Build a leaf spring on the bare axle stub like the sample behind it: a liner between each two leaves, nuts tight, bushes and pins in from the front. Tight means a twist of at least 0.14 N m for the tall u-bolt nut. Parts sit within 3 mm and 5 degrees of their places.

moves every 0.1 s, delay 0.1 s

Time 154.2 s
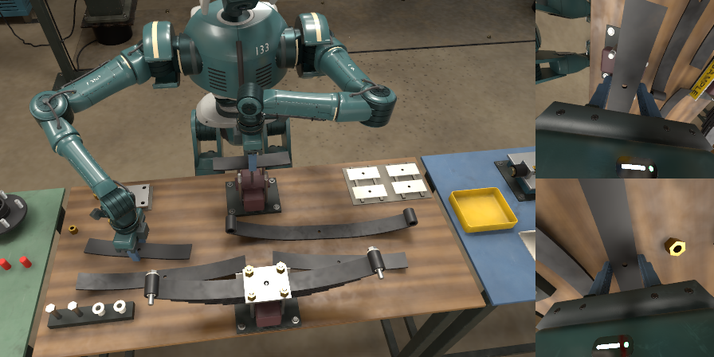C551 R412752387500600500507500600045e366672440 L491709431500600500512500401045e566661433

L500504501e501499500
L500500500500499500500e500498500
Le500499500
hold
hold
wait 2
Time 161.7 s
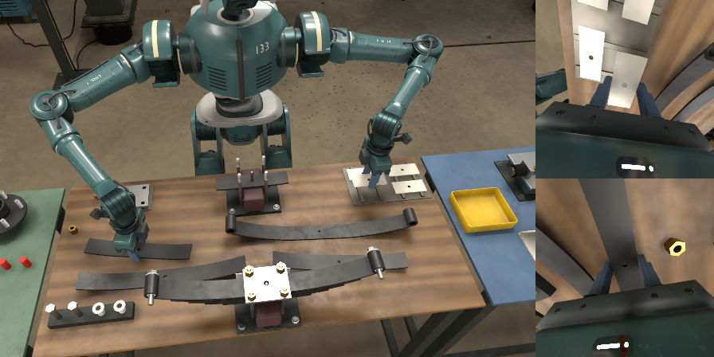C551 R412752387500600500507500600045e366672440 L576731435500600499513499401044e615668500

L455473498
L450480498
L448483498
L448485498
L448486498
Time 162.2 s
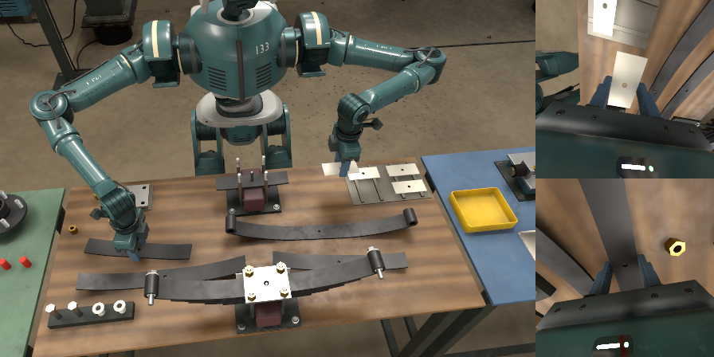C551 R412752387500600500507500600045e366672440 L551718434500600500513500401044e611667483

L447485497
Re500500500 L447485497e470491449
L448486497e466489452
L448486498e461488455
L448485498
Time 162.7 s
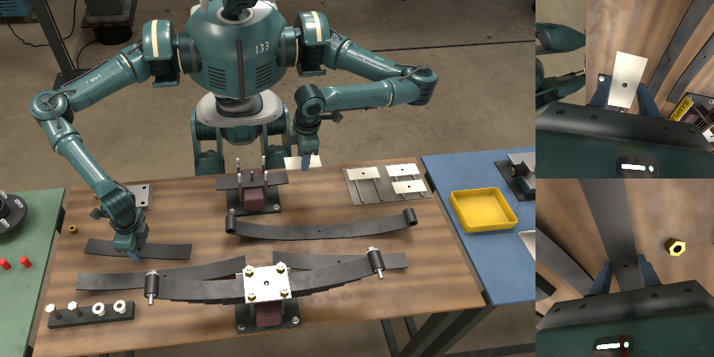C551 R412752387500600500507500600045e366671440 L524711432501600500513500401044e597663456

L448485497
L448486496
L450495497
L454504498
L470514499
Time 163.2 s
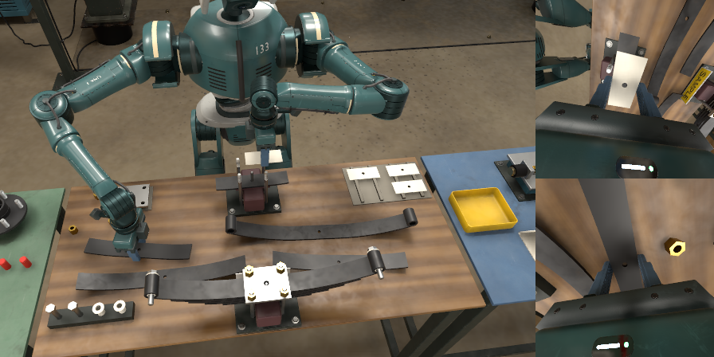C551 R412752387500600500507500600045e366672440 L496705431501600500513500401044e573658437

L486519500500500501500
L497515500
hold
hold
hold
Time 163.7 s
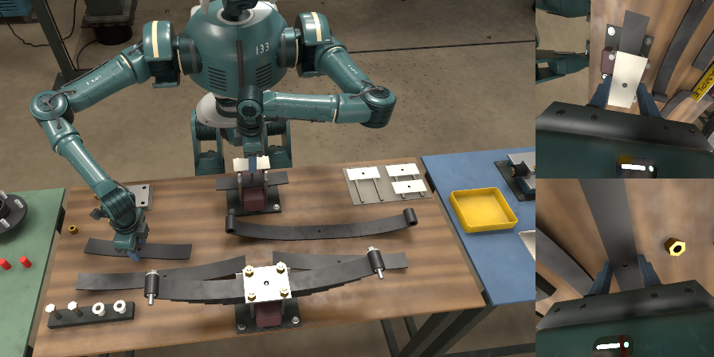C551 R412752387500600500507500600045e366672440 L491711431500600500513500401044e566661433

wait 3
L500507500
L500514500
L500519501
L500518501
L500515500
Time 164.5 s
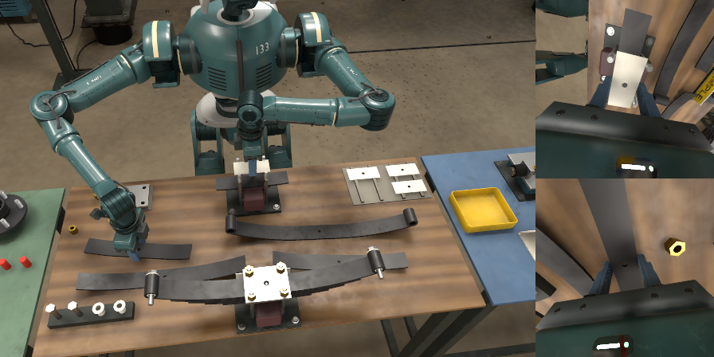C551 R412752387500600500507500600045e366672440 L491716431500600500513500401044e566664433

L500512500
L500514500
L500517500
L500519500
L500517500
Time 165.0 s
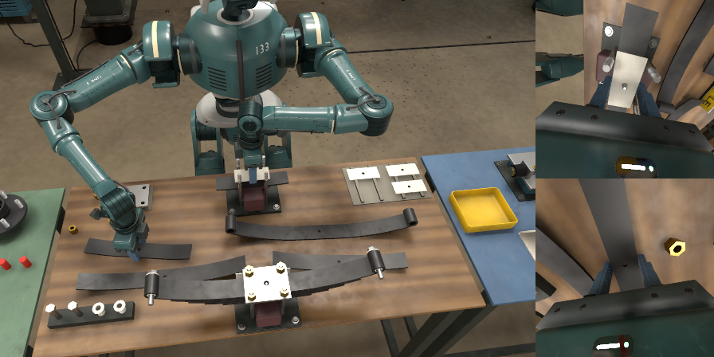C551 R412752387500600500507500600045e366672440 L491724431500600500513500401044e566668433

L500511500
L500504500
hold
hold
R500486500 L500500500500500500515
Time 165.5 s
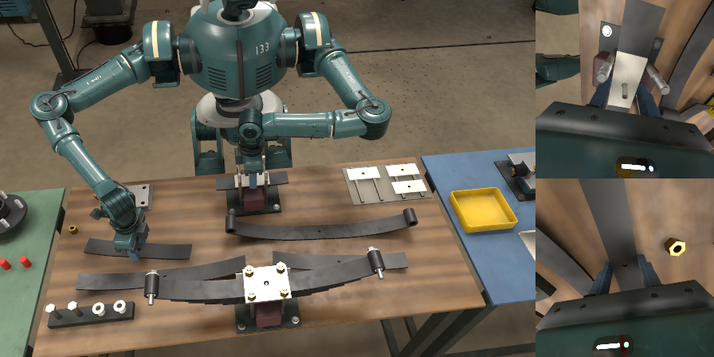C551 R412752387500600500507500600045e366672440 L491729431500600500513500401044e566671433

R502471501 L500498500500500500513
R507455503 L501487501
R512447507500499500500 L502474501
R520445511500498500500 L507461501
R527450515500497500500e504480496 L514456503e512473506
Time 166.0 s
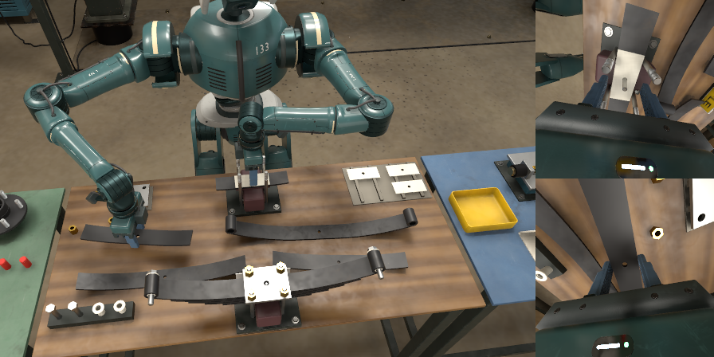C551 R415733388500600500506500600045e364667442 L491722431500600500513500401057e566668433

R535459520500496500500 L527461507
R541467524500497500500 L539473511
R545475526500497500500 L547490513501500500503
R547480527500497500500 L550504513
R548483527500497500500 L550514513500500499496
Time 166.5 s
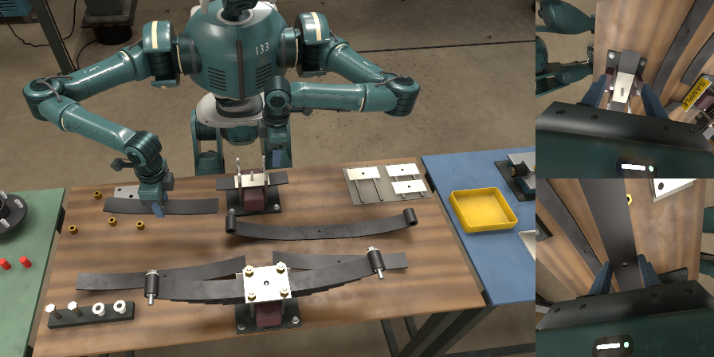C551 R435716400500600500501500600045e369659437 L509708436499600500513500401060e581660442

R548484527500497500500 L549518513500500499495
R548484528500496500500e532488478 L549518513
R548484528500496500500e535485479 L549518513
R548484528500497499500e540487480 L549519513
R547484528500497499500e543488482 L549519512
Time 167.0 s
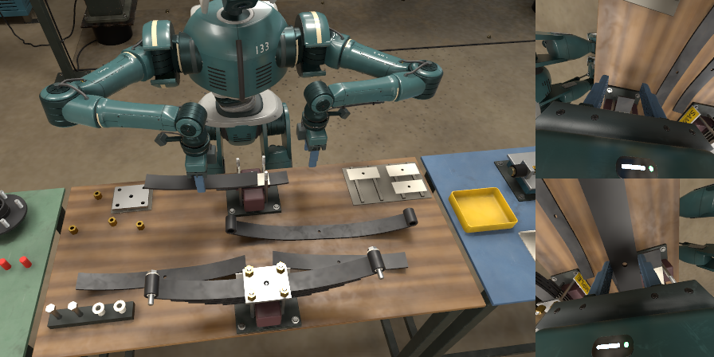C551 R460708414499600499495501600045e385654426 L535717442500600500512500401055e604666465

R547484528501497500500e546487484 L549518512
R547486527501497500500e548487487 L549518513
R546493526500497499500e547491490 L549517514
R542502524500497499500e544495493 L548517514
R527512516 L547518514
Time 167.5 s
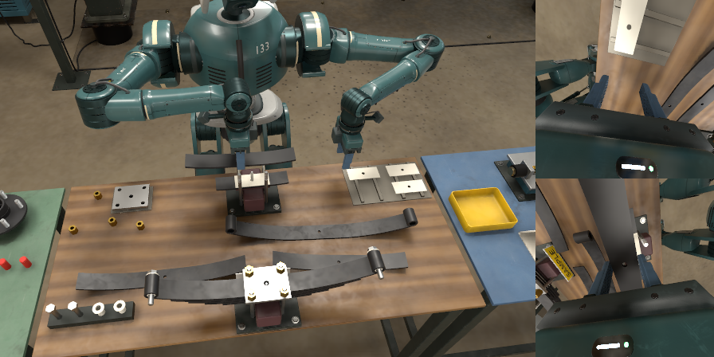C551 R485703428500600500490500600045e409648418 L561727449500600500513500401055e614667499

R513519507500498500500 L544518512
R503514502 L532518509
L519517505
L508511503
hold
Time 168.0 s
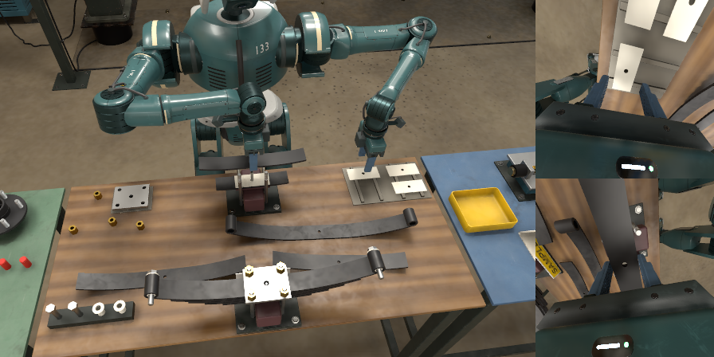C551 R490710431500600500488500599045e418650416 L578736454500600500513500401055e614665518

hold
L500499500
hold
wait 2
R499503501 L501510499
R498507502500501500500 L502520499
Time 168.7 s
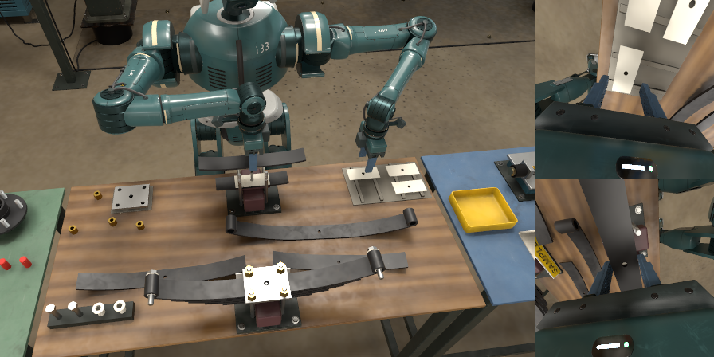C551 R490710431500600500488500599045e418650416 L579737454500600500513500401055e614665518

L502525499
R500500500 L501522499
L500516500
L500510500
L500505500
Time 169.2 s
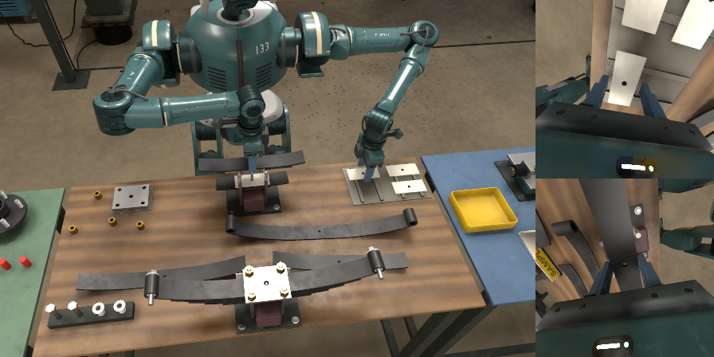C551 R490712431499600500489500599045e417651416 L579747454500600500513500401055e614666515

hold
L500500500
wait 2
R500506500
R500513501 L500500500500500500460
R500517501 L500501500500500500460
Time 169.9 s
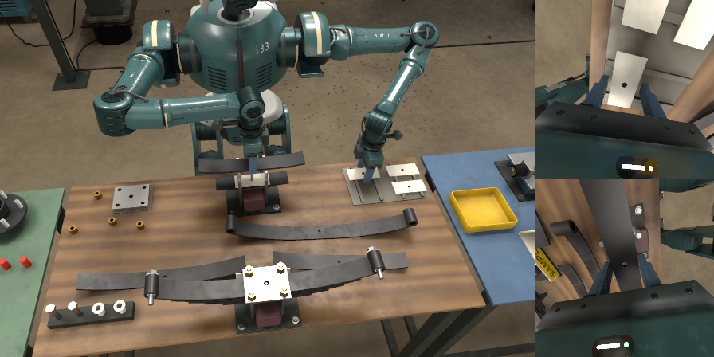C551 R490714431500600500489500599045e417652416 L579748454500600500513500401054e614666514

R500516500 L500500500500500500460
R500513500 L500500501500500500490
R500510500 L500500500500500500490
R500511501 L500500500500500500490
R500517500
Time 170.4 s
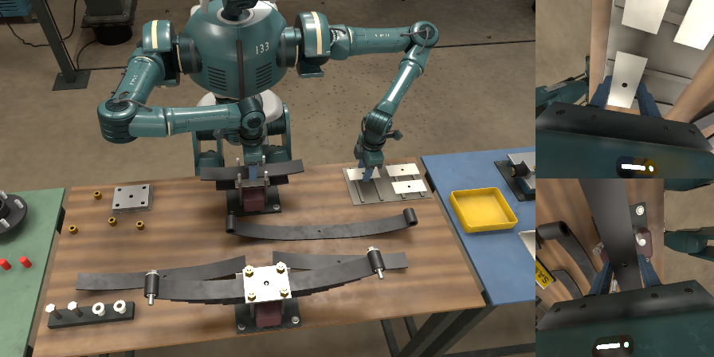C551 R490721431500600500489500599045e418656415 L579748454500600500513500401044e614666514

R501523500
R501517499
R501509500
hold
hold
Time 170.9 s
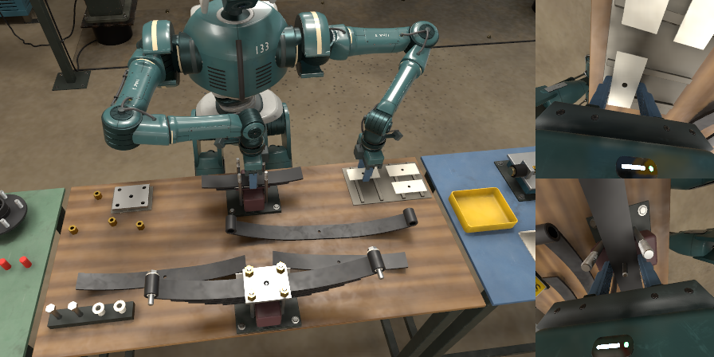C551 R490730431499600500489500599045e419661415 L579748453500600500513500401044e614666514

hold
R501500500500500499514 L500487500
R501498500500500499512 L498473500
R500488500 L491461498
R498475499 L483456496
R495463496 L473457493500500500500
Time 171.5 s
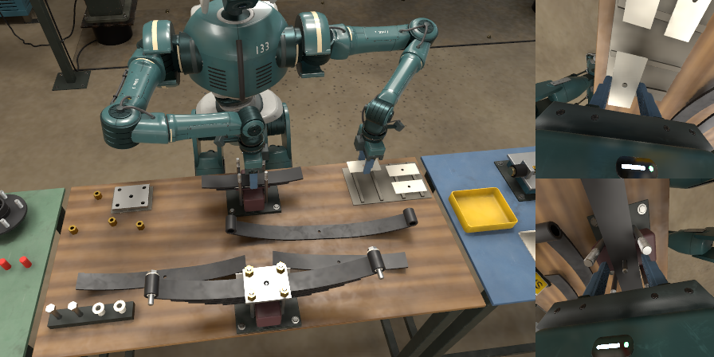C551 R490726431500600500489500599057e418660415 L577736453500600500513500401044e614665516

R491457491 L464464490
R483462480 L456473488
R475473470 L451479487e499502441
R469491464 L449483487e494498436
R467505462 L448485487
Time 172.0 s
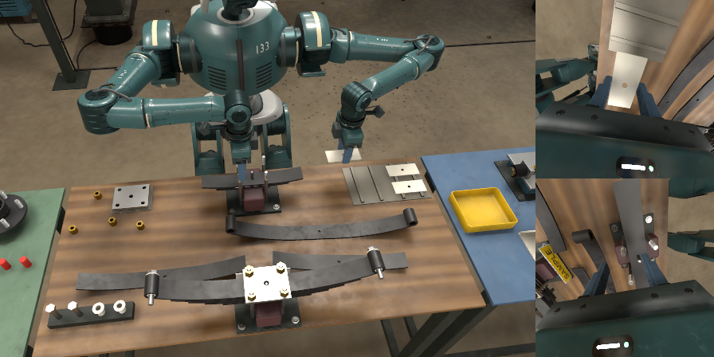C551 R482709422501600500489500599057e409651417 L555720447500600500513500401044e614667498

R467516462 L448486487
R468518462500500501503 L449486487
R468521462e476508508 L449486487
R468520463499500500497e479509508 L449485487500500501500e463489444
R468520463e482511507 L449485487
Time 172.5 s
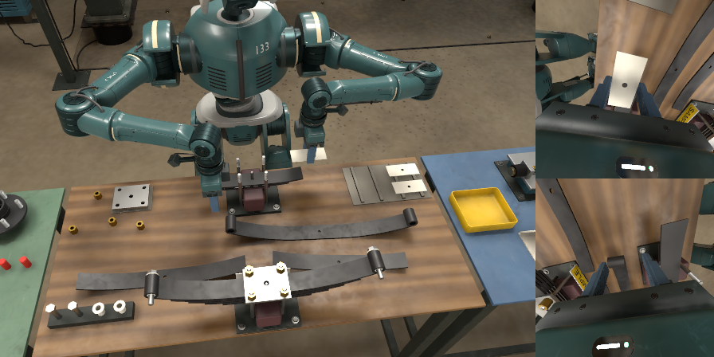C551 R464717402500600500489500599059e394656421 L528712441501600500513500401044e602665463

R468520463e485512506 L449485487
R469520462e489509505 L449485487
R469520463 L449486487
R469520463 L451494487
R468520463 L456503488
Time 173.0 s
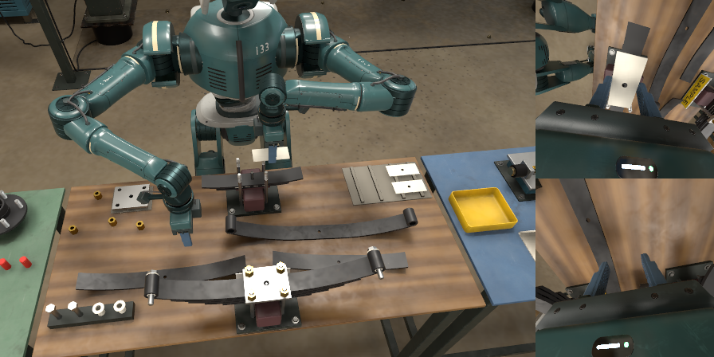C551 R447728383500600500488500599055e386662424 L501705434500600500513500401044e578658440

R469520464 L471515492
R472519467 L486521497
R480518476500500500500 L497515499
R489517486 L500506500
R495511494
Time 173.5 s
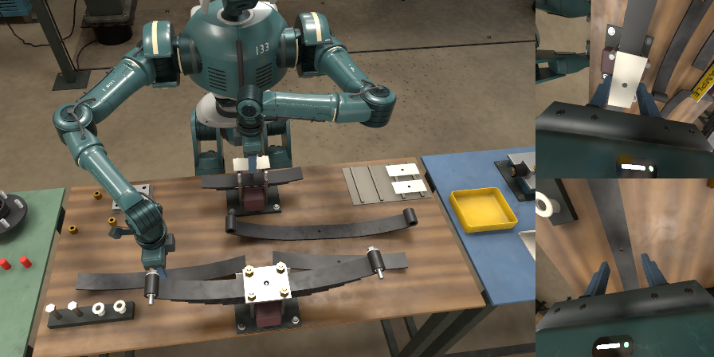C551 R433738367500600500488500599055e387668423 L490711431500600500513500401044e565661433

hold
hold
R501500500
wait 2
R501509500 L501506500
R501519499 L501513500
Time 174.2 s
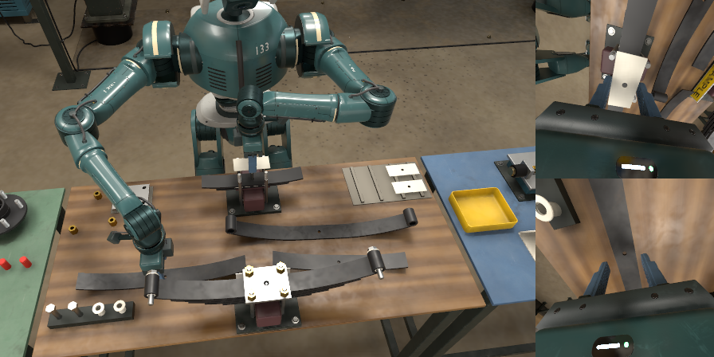C551 R432740366500600500488500599055e387669423 L491711431500600500512500401044e566661433

R500525499 L501518500
R500523500 L500517500
R499517500 L500514501
R500511500 L500511501
R500505500 L500511500
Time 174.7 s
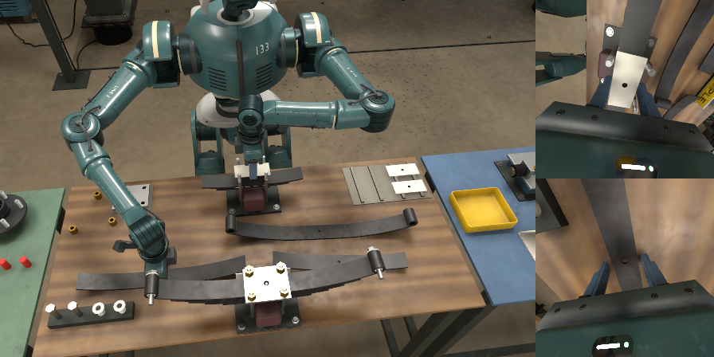C551 R433751366500600500488500599055e389674423 L491719431500600500512500401044e566665433

L500513500
L500516500
L500516500
L500510500
hold
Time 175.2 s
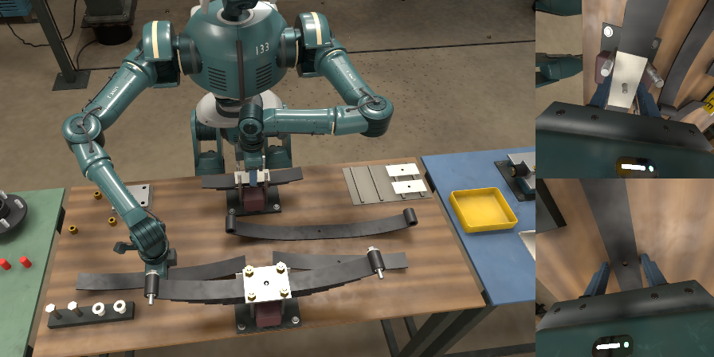C551 R433752366500600500488500599055e390675423 L491726431500600500513500401044e566669433

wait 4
R499501501
hold
hold
R500501500
hold
L500500500500501500514
R500502500 L500500500500501500513
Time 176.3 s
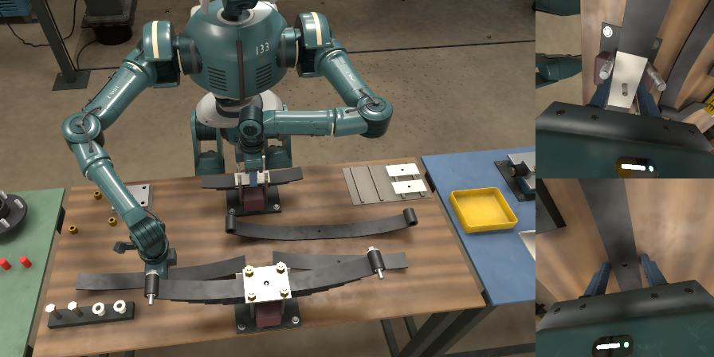C551 R432752366500600500488500599055e389675423 L491727431500600500512500401044e566670433

R500503500 L500498500
L500488499
R500504500 L501476498
L507464493
L514460487500501499500
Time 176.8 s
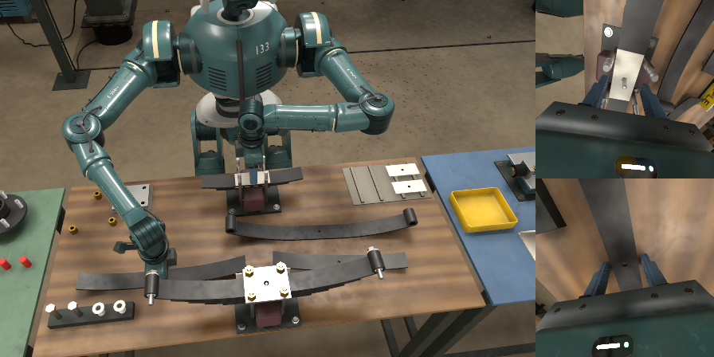C551 R432752366500600500488500599055e390675423 L491720431500600500512500401057e566667433

L524467477500502498500
L532479470501502498503
L537491465501502498500e524494513
L538500464500502498496
L539505463499502498500
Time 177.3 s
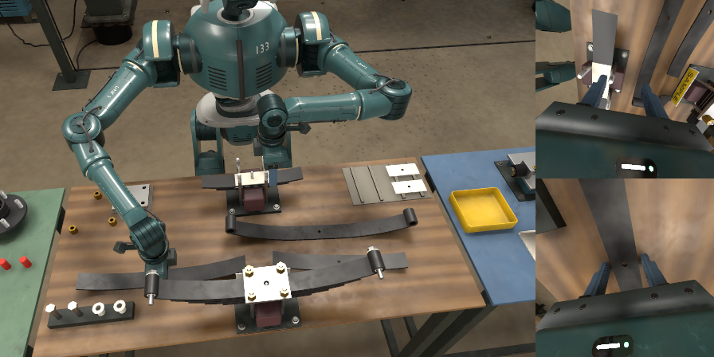C551 R432752366499600500488500599055e390675423 L506708417502600500508500400060e576660438

L539506463500502498500
L539506463500502498500
L539506464500502498500
L539506464500502498500
L539506463500502498500
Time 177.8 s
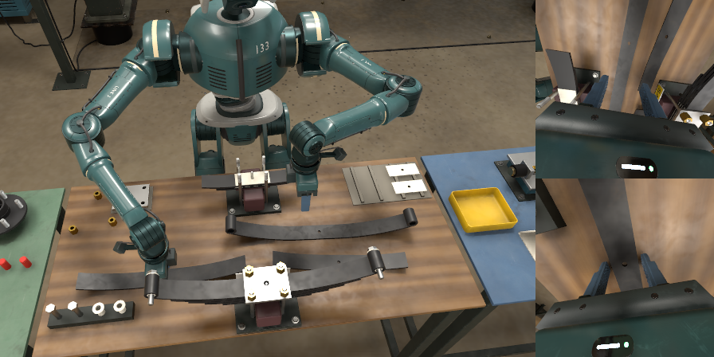C551 R432752366499600500488500599055e390675423 L527711398505600501505500400056e583661443

L538511464499502498500
L536517466499502499500
L532527470500502498500
L526535474500502498500
L518543481
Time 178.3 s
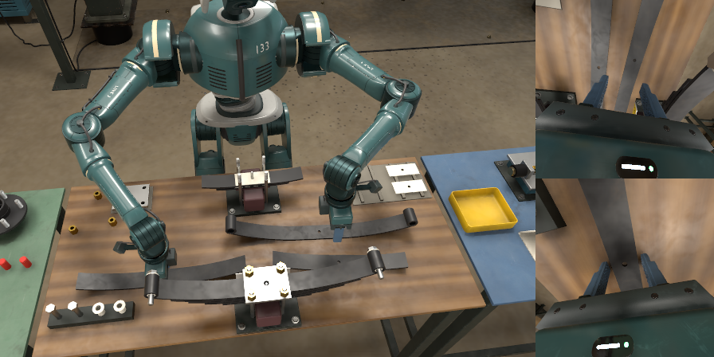C551 R432752366499600500488500599055e390675423 L546720381507600501501501400056e584665443

L513545487499502499500
L506539493
L501528497
L499515499
L500506500
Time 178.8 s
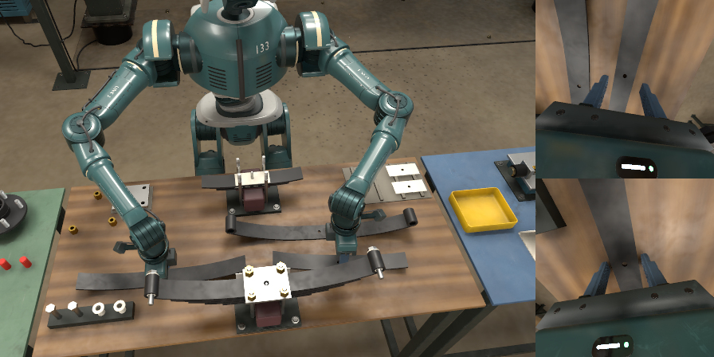C551 R432752366499600500488500599055e390675423 L551738376509600500499500400056e581673442

L500501500
hold
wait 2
R499502500 L499510499
R499501500500500499460 L498520499
R499500500500500500460 L498525499
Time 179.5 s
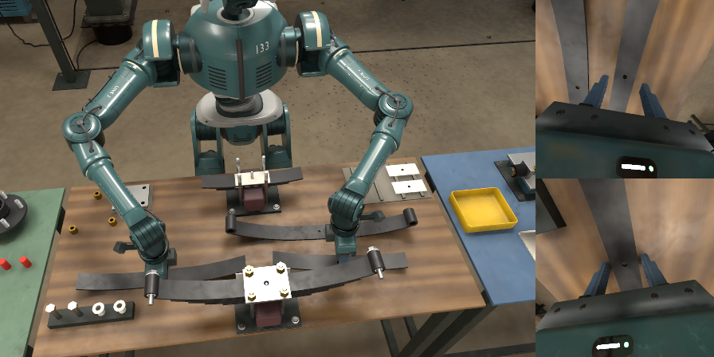C551 R432752366500600500488500599055e390675423 L551740376509600500499500400056e581674442

R499500500500500500460 L499523500
R500500500500500500460 L500518500
R500500500500500500490 L501512500
R500500500500500500490 L500505499
R500500500500500500490
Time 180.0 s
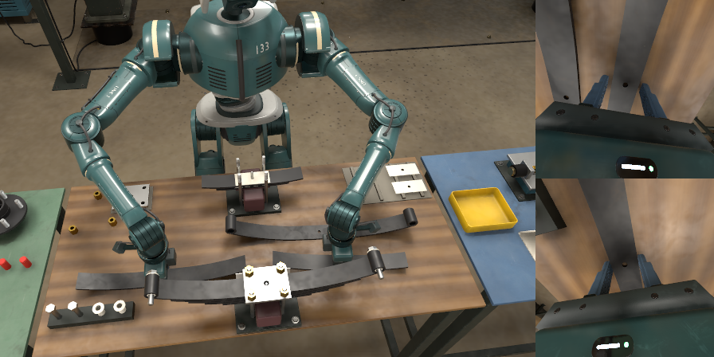C551 R432752366500600500488500599045e389675423 L550750376509600500499500400056e579679441

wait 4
L500501500
L500500500500500500460
L500500499500500500460
L500499499500500500460
L500500500499500500460
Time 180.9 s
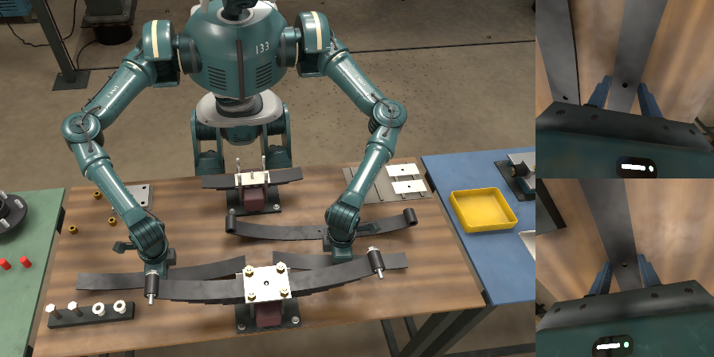C551 R432752366500600500488500599045e389675423 L550750376509600501499501400045e579679441

L500497500499500500490
L500486501500500500490
L498472502500499500490
L493455505
L486447511500498500500
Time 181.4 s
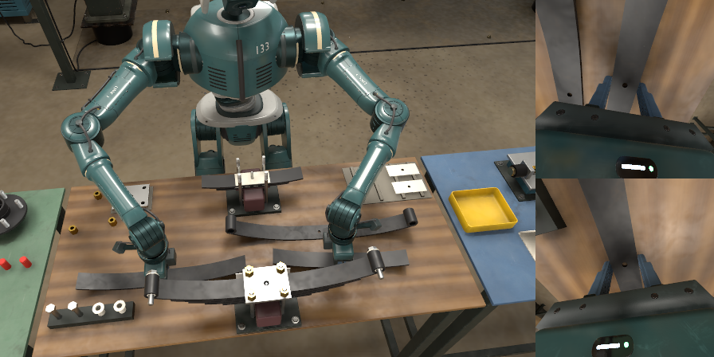C551 R432752366500600500488500599045e389674423 L550746377509600500500500400045e580677442

L478449519e507475502
L471458526500498500500e507479504
L466468532500498500500e504484502
L463473534500498501500
L460477536
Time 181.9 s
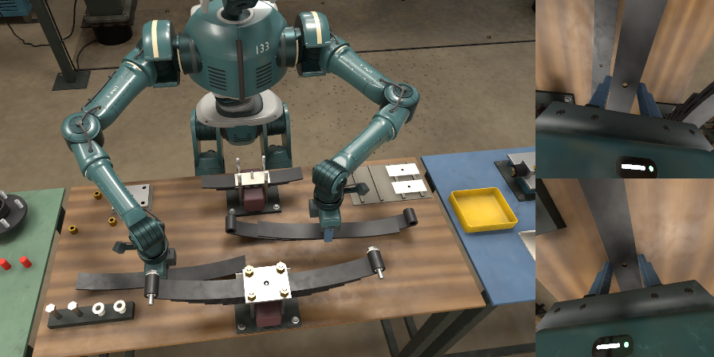C551 R432752366500600500488500599045e389675423 L538724387509600500504500400045e584667443

L459478536501498500500
L460479537501498500500
L460479537500498501500
L460479537
L459479537500499500500
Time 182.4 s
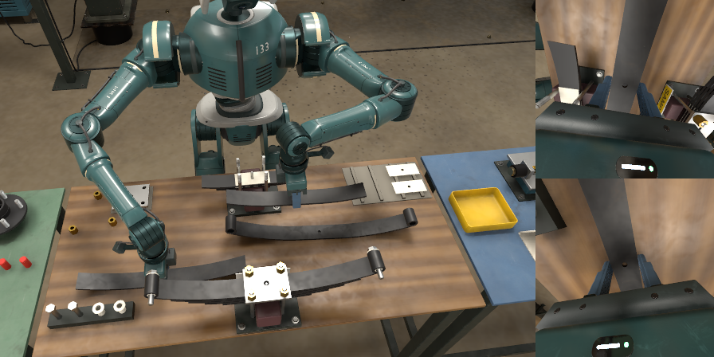C551 R432752366500600500488500599045e389675423 L518713406509600500507500400045e580662441

L459479536501498500500
L460480536
L462488535500499501500
L464497533500498500500
L475509523
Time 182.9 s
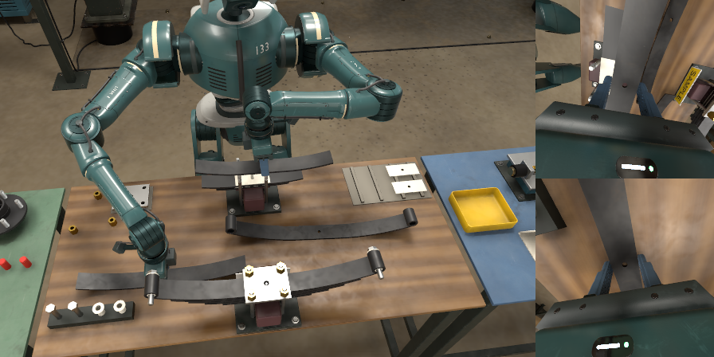C551 R432752366500600500488500599045e389675423 L497705425509600500511500401045e567657434

L488517511
L497513503
hold
L500498500
hold
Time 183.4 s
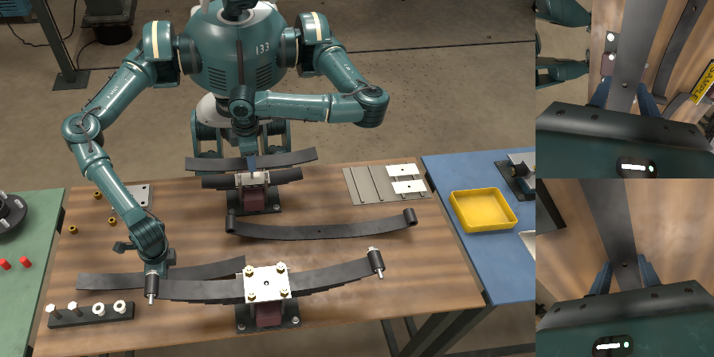C551 R432752366500600500488500599045e389675423 L491710431509600501512500401045e561660432

hold
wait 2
L499504500
L499510500
L499515500
L499515500
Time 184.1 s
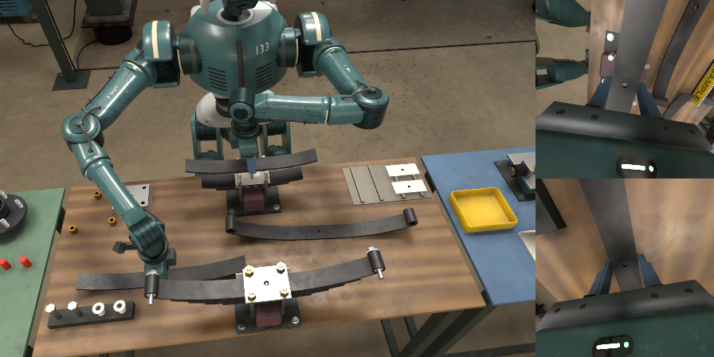C551 R432752366500600500488500599045e389675423 L491713431509600501512500401045e561661431

L500513501
L500509501
L500509500
L500511500
L500513500
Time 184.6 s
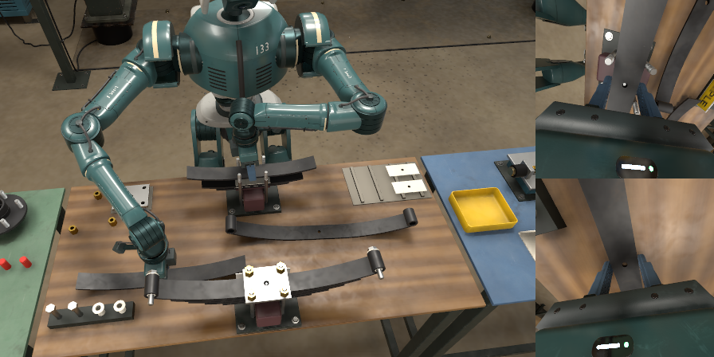C551 R432752366500600500488500599045e389675423 L490721431509600501512500401045e561665431

L500513500
L499508500
hold
hold
L500498500500499501500
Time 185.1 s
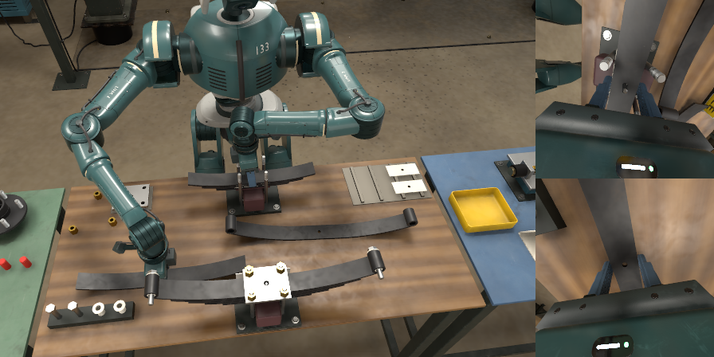C551 R432752366500600500488500599045e389675423 L490727431509600501512500401045e560668431

hold
hold
L500500500500500500515
L500500500500500500512
hold
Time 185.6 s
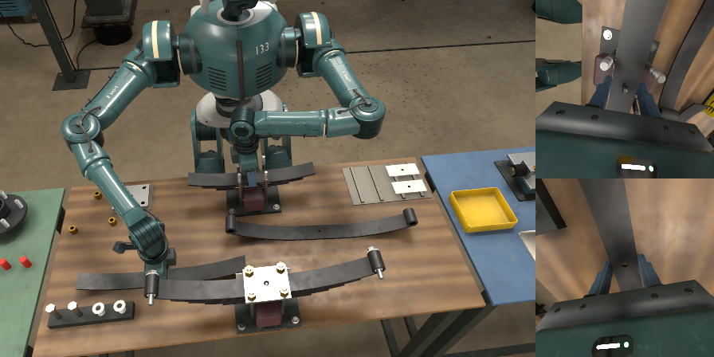C551 R432752366500600500488500599045e389675423 L490727431509600501513500401047e561668431

hold
L500498500
L501487500e501489500
L503473500
L512462501
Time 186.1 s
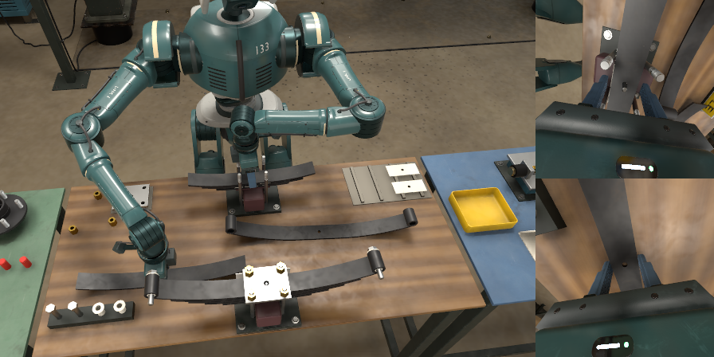C551 R432752366500600500488500599045e389675423 L490724431509600501513500401057e561667431

L524459502500500501500
L539470503
L550487504
L555500505500500501500
L555507505
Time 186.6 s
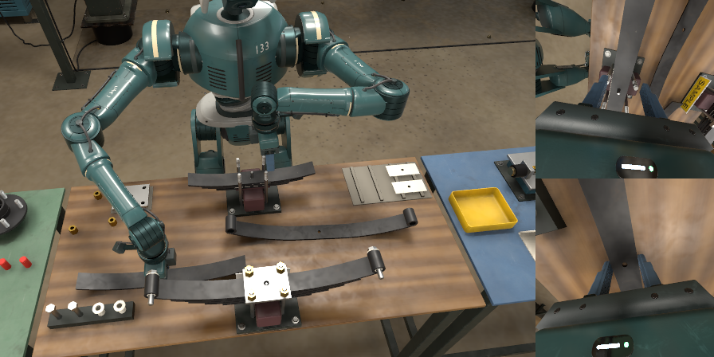C551 R432752366500600500488500599045e389675423 L506709432507600501513500401057e577659439

L555509505
L556510505500500500503
L556509505
L555510505500500501500
L555509504500500501496
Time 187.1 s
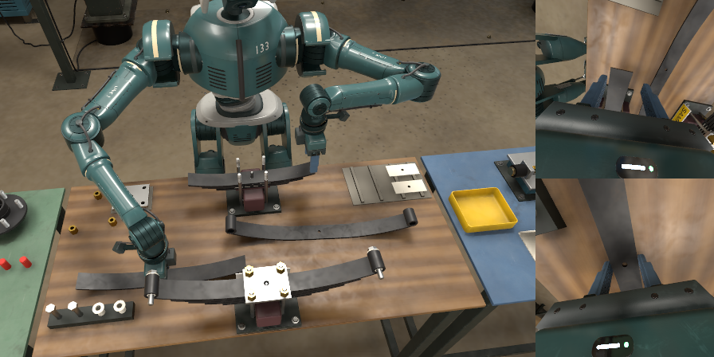C551 R432752366500600500488500599045e389675423 L535713435505600500513500401060e602664463

L556509504
L556509504
L555510504500500500500
L555509504
L556509505500500501500
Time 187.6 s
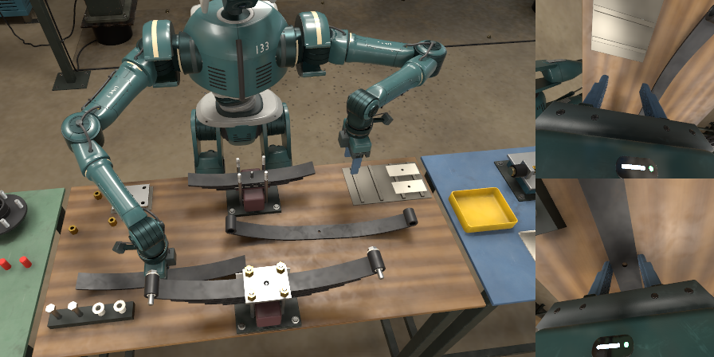C551 R432752366500600500488500599045e389675423 L565718437503600500513500401056e614666492

L556509505
L556510505
L556509504500501500500
L555511504
L550518504500500500500
